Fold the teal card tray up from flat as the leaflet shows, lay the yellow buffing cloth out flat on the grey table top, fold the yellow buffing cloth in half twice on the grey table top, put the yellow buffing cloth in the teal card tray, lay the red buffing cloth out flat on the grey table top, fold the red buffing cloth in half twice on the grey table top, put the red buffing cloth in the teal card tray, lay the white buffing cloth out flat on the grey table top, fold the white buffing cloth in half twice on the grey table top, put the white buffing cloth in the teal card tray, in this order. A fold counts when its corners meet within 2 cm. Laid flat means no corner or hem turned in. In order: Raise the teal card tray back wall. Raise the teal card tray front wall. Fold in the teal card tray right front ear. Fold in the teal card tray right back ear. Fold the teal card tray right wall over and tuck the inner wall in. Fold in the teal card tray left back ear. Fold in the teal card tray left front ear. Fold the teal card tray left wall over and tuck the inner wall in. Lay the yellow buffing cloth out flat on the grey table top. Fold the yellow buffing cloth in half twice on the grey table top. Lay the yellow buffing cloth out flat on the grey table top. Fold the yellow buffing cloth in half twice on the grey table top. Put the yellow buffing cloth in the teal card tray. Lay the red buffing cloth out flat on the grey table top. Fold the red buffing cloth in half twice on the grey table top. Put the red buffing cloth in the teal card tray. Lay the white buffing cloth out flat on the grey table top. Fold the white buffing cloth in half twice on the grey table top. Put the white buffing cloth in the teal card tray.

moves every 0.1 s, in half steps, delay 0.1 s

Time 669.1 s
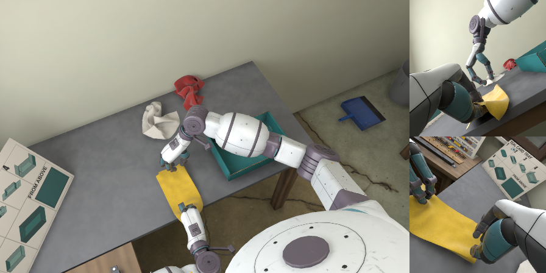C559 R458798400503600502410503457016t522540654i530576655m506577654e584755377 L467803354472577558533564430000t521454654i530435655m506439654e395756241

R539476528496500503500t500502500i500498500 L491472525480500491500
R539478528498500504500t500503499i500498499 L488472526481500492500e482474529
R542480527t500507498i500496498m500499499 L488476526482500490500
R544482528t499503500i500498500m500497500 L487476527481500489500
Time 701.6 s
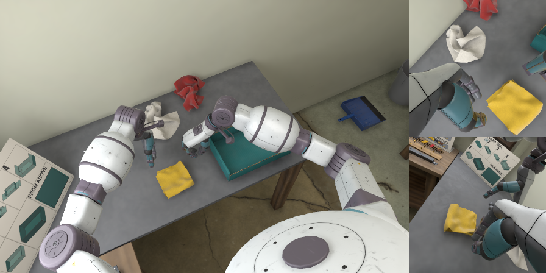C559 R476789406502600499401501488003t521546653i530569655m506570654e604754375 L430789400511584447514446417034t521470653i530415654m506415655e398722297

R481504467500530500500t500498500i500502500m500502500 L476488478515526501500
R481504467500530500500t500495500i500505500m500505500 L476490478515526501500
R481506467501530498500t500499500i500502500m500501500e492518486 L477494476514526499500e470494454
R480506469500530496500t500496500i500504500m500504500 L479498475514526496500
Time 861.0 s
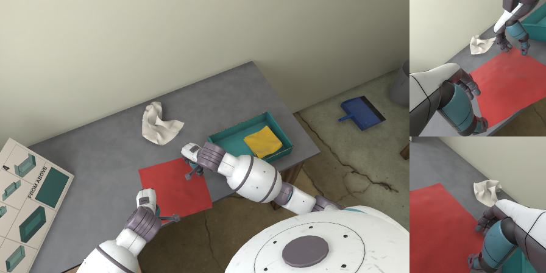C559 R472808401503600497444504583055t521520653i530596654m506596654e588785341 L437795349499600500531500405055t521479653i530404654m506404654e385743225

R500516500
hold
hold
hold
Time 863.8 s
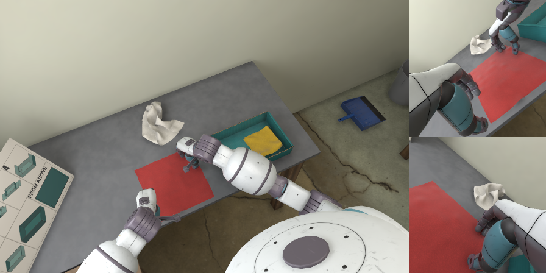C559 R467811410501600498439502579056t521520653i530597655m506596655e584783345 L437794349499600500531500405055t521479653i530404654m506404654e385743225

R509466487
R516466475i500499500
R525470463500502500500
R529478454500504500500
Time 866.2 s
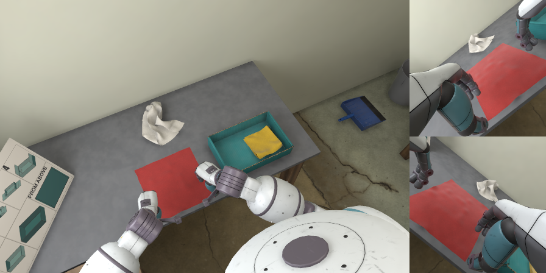C559 R487798375501600499444501583056t521520653i530597655m506597654e605788328 L438798348500600499531499405055t521479653i530404654m506404654e386744224

R502522476496500498500 L510524490498500499500
R503522479 L510524490498500499500
R502524480 L508526489498500499500
R503526481498500499500 L507526490498500499500
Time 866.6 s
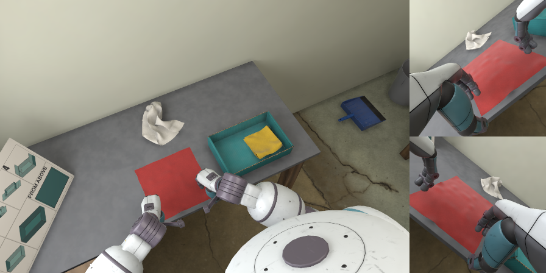C559 R488803370502600497445503583056t521520653i530597655m506597654e606790324 L441803346501600498531498405055t521479653i530404654m506404654e388746223

R501528485 L508528493
R500528491 L506528497
R498526495 L503526499
R499518497e510498499 L502518501
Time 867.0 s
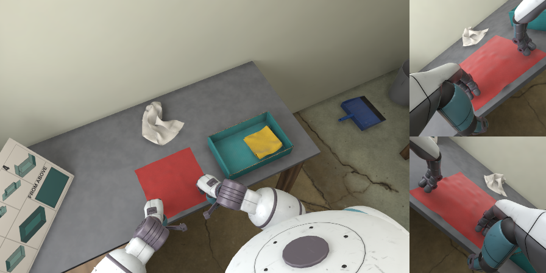C559 R488808367502600496445504583056t521520653i530597655m506597654e608790321 L442809344501600497531497405055t521479653i530404654m506404654e389749221

R501510498 L500510500
hold
R500502500
hold
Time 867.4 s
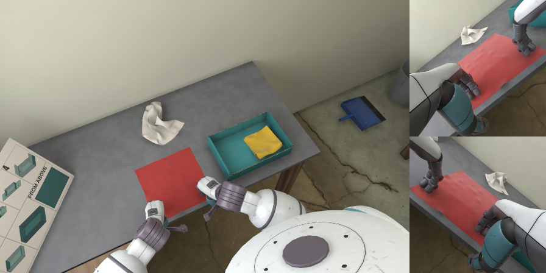C559 R488811366502600497445504583056t521520653i530597655m506597654e609790320 L442811344501600497530497405055t521479653i530404654m506404654e390749221

Ri500499499
R500504500500500500500 L500502500498500499500
R500504500503500499500
hold
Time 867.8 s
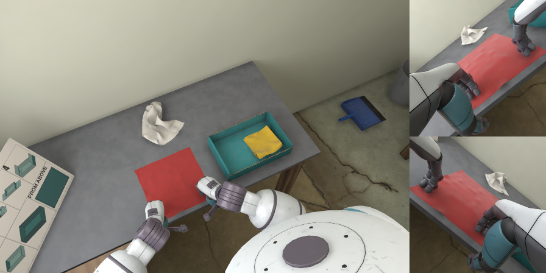C559 R488811366502600497445503583056t521520653i530596654m506596654e609790320 L442811344501600497530496405055t521479653i530404654m506404654e390749221

R501502498m500500501
R502500496497500501500 L501502498
R503500495i500500501 L504502493
R505502491 L506502489i500500501
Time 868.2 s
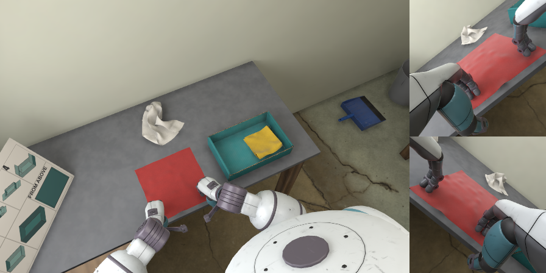C559 R488811366501600497445503583056t521520653i530596654m506597655e609790320 L443811344501600497530496405055t521479653i530404654m506404654e390749221

R508502486m500499500 L508502486m500499501
R509504484 L506504485
R509504484 L507504483i500502500
R506502485 L507504483m500501499
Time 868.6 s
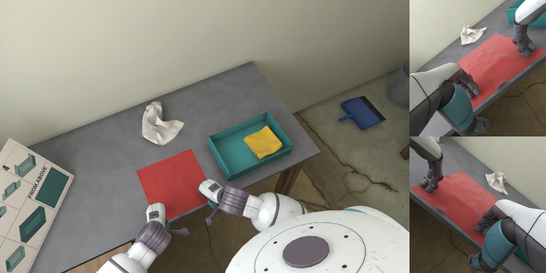C559 R489811363501600497445503583056t521520653i530597655m506596655e611790318 L444811341501600497530497405057t521480653i530402655m506403655e390749219

R506502485i500499499 L509504484i500503499
R506504485 L507502483
R509502484501500498500 L507502483
R509502484 L508502486i500501500
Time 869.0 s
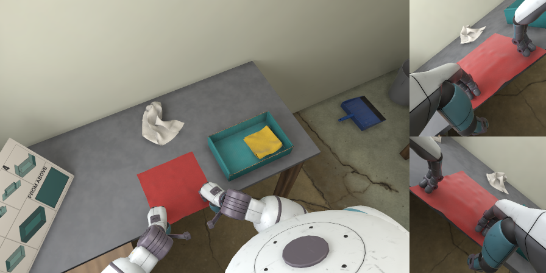C559 R491811360501600498444503583055t521520653i530596654m506596654e612790316 L445811338501600497531497405055t521480653i530405654m506404654e390749217

R506502485 L508502486
R504502489 L507502488
R503502490 L505502491
hold
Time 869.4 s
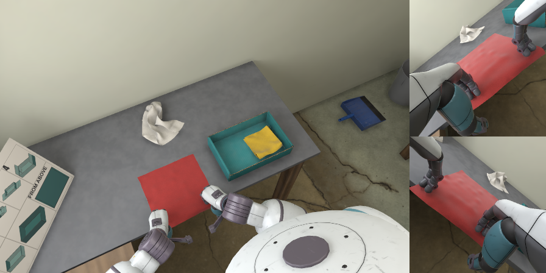C559 R492811357502600498445503583055t521520653i530596654m506596654e614790314 L447811335501600497530497405055t521480653i530405654m506404654e390749215

hold
R500502500
L500502500498500499500
Li500500501
Ri500500501
Rt500499501i500501501m499501501 Lt500501500i500499500m500499500
R500496500501500503500m499502500 L498498499502500501500
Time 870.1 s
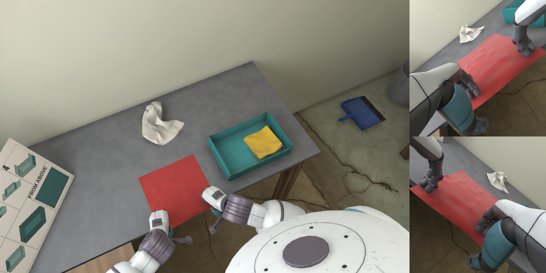C559 R492811357502600498444503583056t521520653i530596654m506596654e614790314 L447811335502600497530496405055t521480653i530405655m506404654e390749215

R503492499503500504500t500498500i500502500m500503500 L498494499504500502500i500498499
R503494499511500508500 L500492500513498505500t500502500i500497500m500498500
R503498499518500512500m501500500 L500496500521498507500i500498500
R502504496523500517500t500498500i500502500m500501500 L499504497527500510500t500503500i500498500m500498500
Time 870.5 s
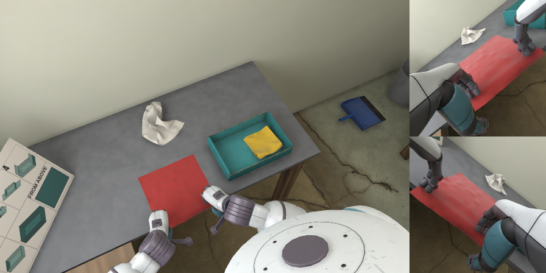C559 R493810357499600502445498583060t521518653i530598655m506599655e617790312 L447810335500600501531501405057t521481653i530402654m506403654e391749213

R501508498524500518500 L498508499528500511500
R500514500526500519500t500498500i500502500m500502500 L501514498531500510500t500503500i500498500m500498500
R500514500526500519500 L500514500531500510500t501501500i500499500e522512455
R500514500527500517500t500498500i500502500m500502500e537490457 L500516500531500510500t501502500i500498500m500497500
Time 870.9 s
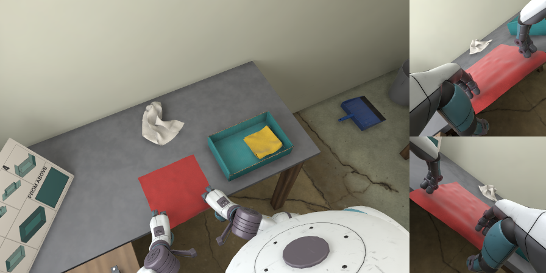C559 R492811358487597519446477581063t521517653i530600655m506600655e625788304 L446811336493598521531522407063t521484653i530400654m506401654e394751204

R498514499529500518500i500501500m500501500 L500516500531500510500m500499500
R496516503528500520500t500497500i500502500m500502500 L501518503531500510500t500503500i500498500m500498500
R495516504526500519500t500499500m500501500 L499518506531500510500t500502500
R495518509526500519500t500497500i500503500m500503500e510500448 L497518510531500510500t500502500i500498500m500497500e538530473
